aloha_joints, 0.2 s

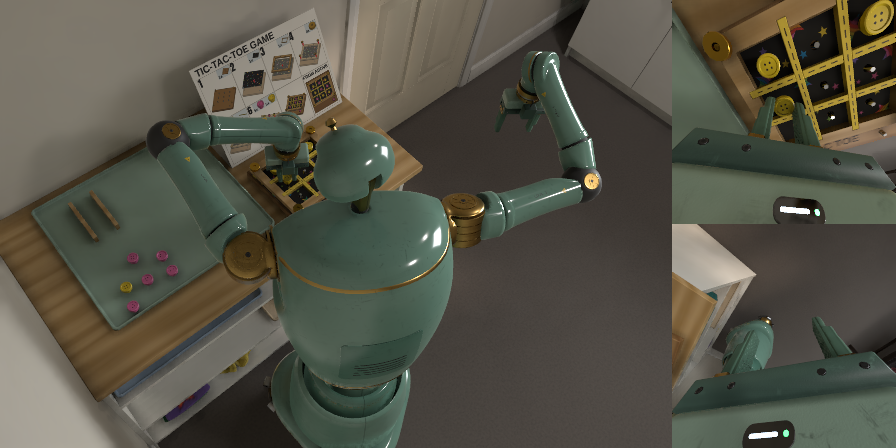R joints 83 88 -39 103 -155 161 -45, 405 -509 204, 0 0 -100, -17 -99 0, 75. L joints 127 29 -111 119 122 -85 106, 455 95 67, 7 0 -100, -9 -100 0, 26. Torso joints 190. Base. Camera -499 257 1386, 50 -17 -85, -23 -97 5
[2.208, 0.504, -1.944, 2.078, 2.121, -1.478, 1.847, 0.24, 1.440, 1.538, -0.676, 1.803, -2.711, 2.809, -0.792, 0.68, 0.190, 0.000, 0.000, 0.000]

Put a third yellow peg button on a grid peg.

[2.202, 0.503, -1.947, 2.076, 2.114, -1.475, 1.847, 0.19, 1.440, 1.538, -0.676, 1.803, -2.711, 2.809, -0.792, 0.68, 0.190, 0.000, 0.000, 0.000]
